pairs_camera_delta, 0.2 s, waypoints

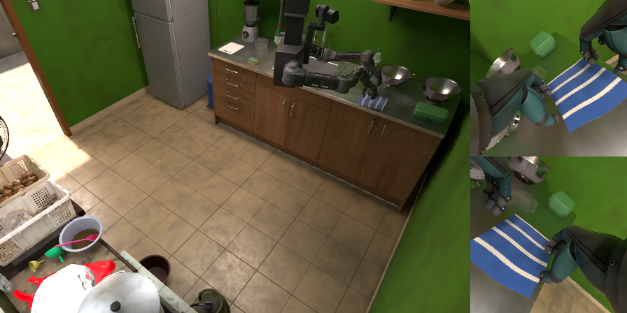R 986 -443 2325, 1 72 70, 89 30 -33, 44, tips 15 17 124, 24 76 125, 6 76 125, -10 41 66. L 1054 -554 2414, 0 72 69, -81 -41 43, 44, tips 15 -17 124, 21 -76 125, 4 -77 125, -12 -77 122. Base. Camera 1575, 0 -73 -69

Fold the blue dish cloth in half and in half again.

R: position x=+3 y=+4 z=+2 rotation rx=+0.0 ry=+0.1 rz=+0.0 grip=-1 thumb thumb_x=+0 thumb_y=+0 thumb_z=+0 index index_x=+0 index_y=+0 index_z=+0 middle middle_x=+0 middle_y=+0 middle_z=+0 ring ring_x=+0 ring_y=+0 ring_z=+0 | L: position x=+14 y=+25 z=+10 rotation rx=+0.0 ry=+0.4 rz=-0.4 grip=+1 thumb thumb_x=+0 thumb_y=+0 thumb_z=+0 index index_x=+0 index_y=+0 index_z=+0 middle middle_x=+0 middle_y=+0 middle_z=+0 ring ring_x=+0 ring_y=+0 ring_z=+0 | base forward=+0 left=+0 turn_left=+0.0
